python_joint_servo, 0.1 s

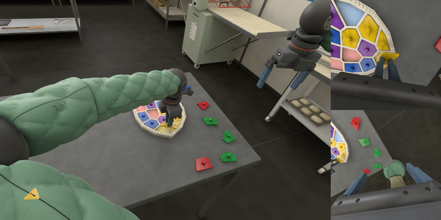R joints 101 18 -65 101 -73 115 -91, 638 68 306, 0 0 -100, 0 -100 0, 110. L joints -31 124 28 116 113 -71 -34, 664 412 72, 0 -1 -100, -95 -30 1, 13. Torso joints 533. Base. Camera 177 482 615, 72 -7 -69, -3 -100 8
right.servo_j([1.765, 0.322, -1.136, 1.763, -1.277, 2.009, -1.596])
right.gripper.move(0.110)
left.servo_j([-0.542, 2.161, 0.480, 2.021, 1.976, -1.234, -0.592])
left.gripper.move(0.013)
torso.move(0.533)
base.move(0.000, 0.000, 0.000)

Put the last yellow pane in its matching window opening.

left.servo_j([-0.556, 2.149, 0.461, 2.002, 1.951, -1.222, -0.599])
left.gripper.move(0.008)
